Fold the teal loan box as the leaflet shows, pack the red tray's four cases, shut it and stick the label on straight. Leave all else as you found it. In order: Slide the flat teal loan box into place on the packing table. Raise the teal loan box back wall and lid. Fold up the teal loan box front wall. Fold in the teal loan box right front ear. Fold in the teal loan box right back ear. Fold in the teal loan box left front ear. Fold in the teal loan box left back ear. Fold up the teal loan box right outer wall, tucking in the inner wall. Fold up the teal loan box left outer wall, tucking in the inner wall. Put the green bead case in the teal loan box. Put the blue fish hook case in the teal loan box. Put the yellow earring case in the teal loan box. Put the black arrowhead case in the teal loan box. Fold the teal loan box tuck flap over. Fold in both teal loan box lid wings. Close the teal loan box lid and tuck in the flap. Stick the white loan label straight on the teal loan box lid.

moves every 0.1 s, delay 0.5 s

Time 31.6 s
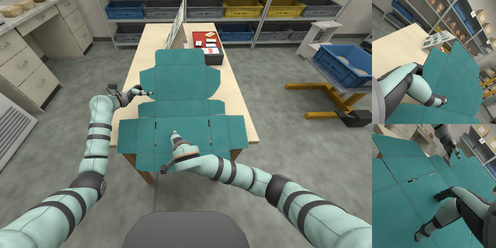C554 R491634319499599515470485594080t513489603i518589604m503590604e568612271 L463604372598509515517475405052t513491605i518424604m504429605e429612271 E500545

L509503453512504504500t502474494i500519498m500509498e496517460
Rm501500502 L508516452512503506500t502473493i500519497m500510498e501516455
L507526460510503507500t501484495m500506499e496511458
L506532470508503507500t498517504i500494501m500498501e493506465
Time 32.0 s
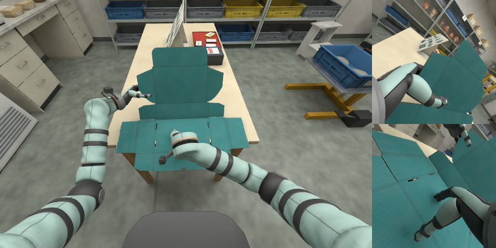C554 R491635320501600499471501596080t513489603i518589604m503590604e564611272 L463599363599509513514485402051t513491605i518426605m503430605e427616263 E500545

L505531480506502506500i500488503m500497502e499504476
L504526488504502505500i500488502m500497501e503503485
Rm501499501 L502520492503502505500i500497500m500500501e496501490
L501515494502501505500e490499493
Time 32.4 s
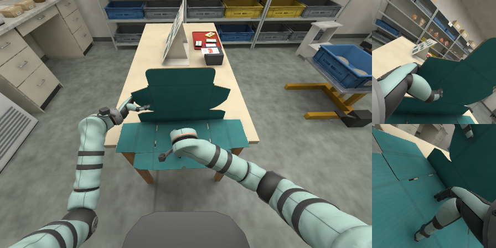C553 R491635320501600498471502596080t513489603i518589604m503591606e564611273 L466603344598515512511504401011t515465599i518444604m504439604e425623244 E500545

L501510495i500502500e492499494
L500506496m499503500
Rm501498501 Li500501500
Rm501498501 Lm498504499
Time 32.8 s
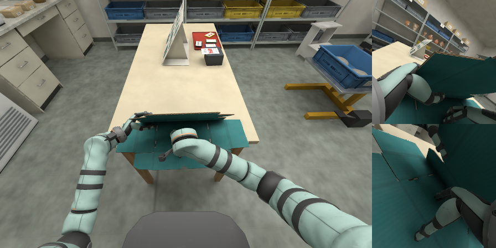C553 R491635321501600498471502596080t513489603i518589604m503590606e564611273 L468616335597523511508514401037t513484604i518434606m504434605e424624236 E500545

L501501500m498505499
hold
Lm499506498
hold
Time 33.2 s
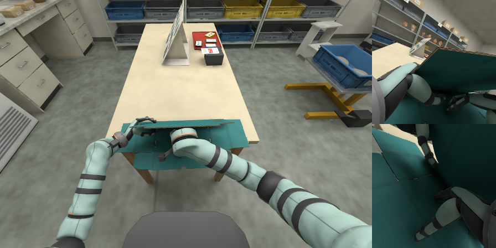C553 R491635321501600498471502596080t513489603i518589604m504590605e564611273 L468619333596526511507516402039t512485604i518435606m504433606e422624234 E500545

hold
Lm499506499
Rm501497502 Lm499507499
hold
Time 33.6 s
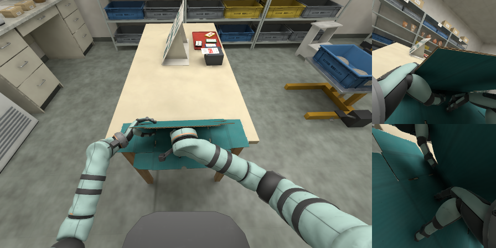C553 R491635321501600498471502596080t513489603i518589604m504590605e564611273 L468619333596526511507516402038t512485604i518436605m504433606e422624234 E500545

hold
Lm499507499
hold
Rm500497502 Lm499508499
hold
Lm499508498
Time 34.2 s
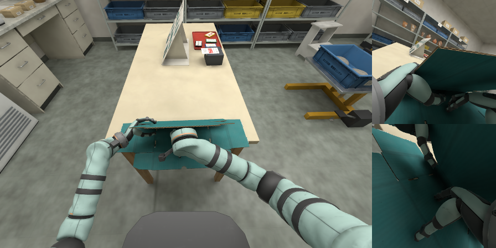C553 R491635320501600498471502596080t513489603i518589604m504590605e564611273 L468619333596526511507516402038t512485604i518436605m504434605e422624234 E500545

hold
hold
hold
hold
hold
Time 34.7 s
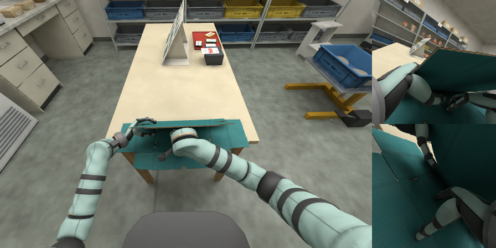C553 R491635320501600498471502596080t513489603i518589604m503590605e564611273 L468619333596526511507516402037t512485604i518436605m503435606e422624234 E500545

hold
Lm500508498
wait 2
L498491504496499501500t500503500i500497500m499505498
L497482509493498502500
L496478517493498502500t500508500i500492500m499497499
L495479524493498503500t500502500i500498500m500499500
Rm501496502 L494483530494498503500t500506500i500495500m500492500
L495489534495498502500t500510500i500491500m501486501e498489535
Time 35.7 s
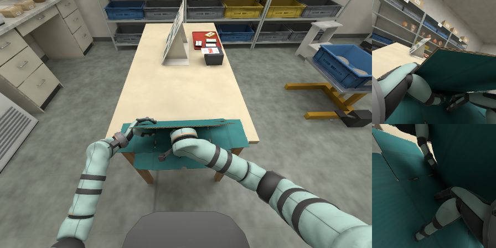C553 R491635320501600498471502596080t513489603i518589604m503590605e564611272 L468619333596526511507515401037t512485604i518436605m503436605e421623235 E500545

L496497535495498502500t500513500i500487500m501482501e503490533
L497504533495498502500
L497508527496498502500
L495508521496498502500
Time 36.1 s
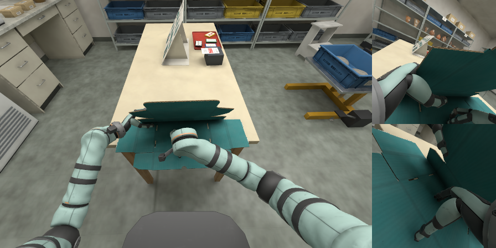C553 R491635320501600498471502596080t513489603i518589604m503590605e564611272 L466611342595531510509505401045t512491604i518430605m502436604e415619247 E500545

L483505511498498502500
L468502503499499502500
L461501500
Rm500497502 L461500500500500502500
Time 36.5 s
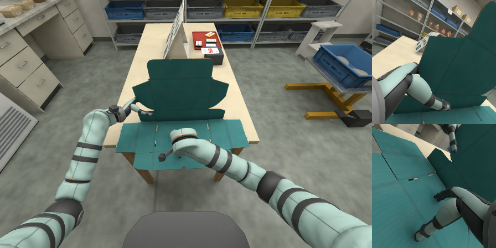C554 R491635320501600498471502596080t513489603i518589604m504590605e564611272 L464611357594534509511498401073t512503604i518418605m503418605e416614260 E500545

L462500500
L465500500500500502500e489493500
L478499500
Rm501497502
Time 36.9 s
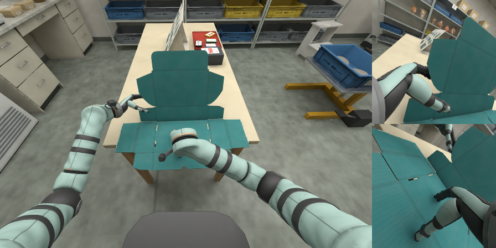C554 R491635320501600498471502596080t513489603i518589604m504590605e564611272 L454613361592537510512495401075t512504604i518417605m503417605e410611262 E500545

hold
hold
hold
hold
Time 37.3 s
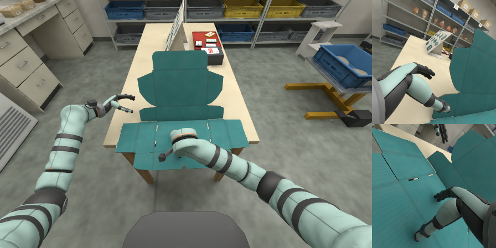C553 R491635320501600498471502596080t513489603i518589604m503590605e564611272 L438614361592539510513495401075t512504604i518417605m503417605e405608262 E500545

L501501501
hold
hold
hold
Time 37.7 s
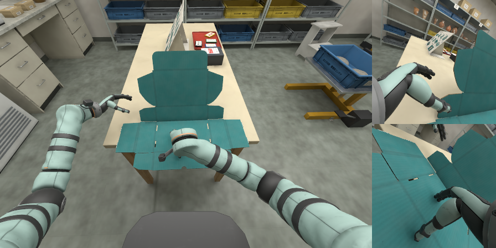C553 R491635320501600498471502596080t513489603i518589604m503590605e564611272 L437614361591539510513495401075t512504604i518417605m503417605e405608262 E500545

R501498496e500498503 L502499492503505504500t501501500
R501489493497499500500e502496506 L503500483506511508500i500499500m500499500
R501488487501497502500e507498502 L504499480508513509500t500501500
R501491480505495503500m500501499e512502495 L505498479508513509500t500501500i500499500m500499500
R501496478507494503500m499502498 L505499478507513509500
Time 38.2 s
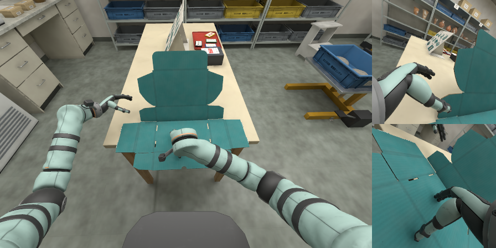C553 R491635320501600498471502596080t513489603i518589604m503590605e564611272 L438614362591539510512495401075t512504604i518417605m503417605e405608262 E500545

R501499478507494504500m499502498 L505500479507514509500t500501500i500499500m500499500
R501501479507494504500 L507500482508514509500
R501501480507494504500m500501500 L508500485508513509500t500501500m500499500
R501501479507494504500 L511500489507513509500
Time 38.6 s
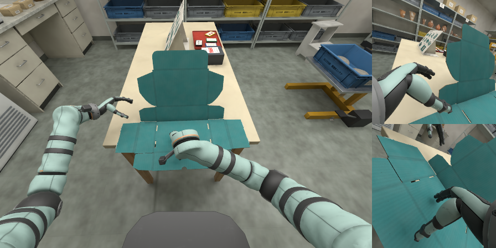C554 R491631314499600501467499594080t513489603i518589604m504587607e568611271 L439615353586550499495507400077t513505604i518416605m503416605e403608258 E500545

R501501479507494504500 L515499492507513510500i500499500m500499500
R501500479507494504500e516498495 L518499494507513510500
R501500479507494504500 L519500496507513509500t500501500m500499500
R501501479507493504500 L521500499507513509500
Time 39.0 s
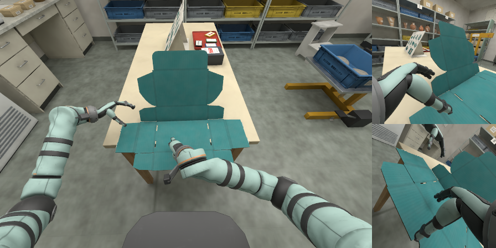C554 R491631306493599512459486590080t513489603i518589604m503589605e574613267 L441616345577563489473517405079t513507604i518415605m503415605e401608256 E500545

R502502480507493504500 L522500499507513509500m500499500
R503504480507494504500 L522499499508513509500
R504505479507494504500e516497493 L521499499508513509500i500499500m500499500
R504506479507494505500e518495495 L521499498508513509500m500499500
